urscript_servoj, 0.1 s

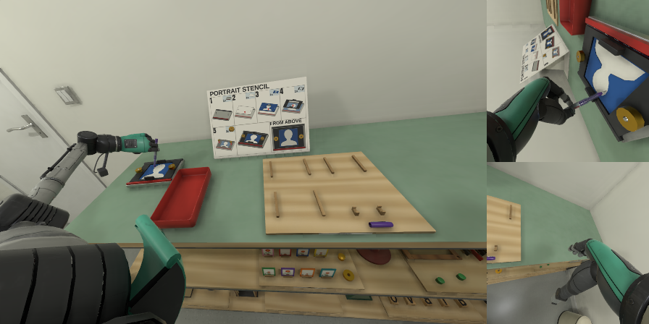R joints 95 52 -50 112 -113 101 -132, 532 -199 242, 0 0 -100, 100 0 0, 96, tips 15 -12 123, 21 106 124, 4 106 125, -13 107 122, -28 104 102. L joints 140 112 -110 54 126 -67 -136, 352 800 87, 62 50 -61, -63 78 0, 0, tips 16 -38 124, 18 -55 125, 7 -45 63, -10 -43 56, -22 -42 51. Torso joints 170. Base. Head 41 26. Camera 168 60 407, 56 59 -58, 64 -76 -14
servoj([1.6630, 0.9088, -0.8702, 1.9561, -1.9729, 1.7698, -2.2984]) # right
rq_move(0) # right
set_thumb([0.015, -0.012, 0.123]) # right
set_index([0.021, 0.106, 0.124]) # right
set_middle([0.004, 0.106, 0.125]) # right
set_ring([-0.013, 0.107, 0.122]) # right
set_little([-0.028, 0.104, 0.102]) # right
servoj([2.4394, 1.9543, -1.9129, 0.9496, 2.2035, -1.1707, -2.3756]) # left
rq_move(255) # left
set_thumb([0.016, -0.038, 0.124]) # left
set_index([0.018, -0.055, 0.125]) # left
set_middle([0.007, -0.045, 0.063]) # left
set_ring([-0.010, -0.043, 0.056]) # left
set_little([-0.022, -0.042, 0.051]) # left
set_torso([0.170])
set_base([0.000, 0.000, 0.0000])
set_head([0.7151, 0.4604])

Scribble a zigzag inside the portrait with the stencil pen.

servoj([2.4262, 1.9800, -1.8947, 0.9924, 2.1908, -1.1632, -2.3592]) # left
rq_move(254) # left
set_thumb([0.020, -0.061, 0.115]) # left
set_index([0.020, -0.033, 0.114]) # left
set_little([-0.021, -0.042, 0.051]) # left
set_base([0.000, 0.000, -0.0002])
set_head([0.7131, 0.4596])
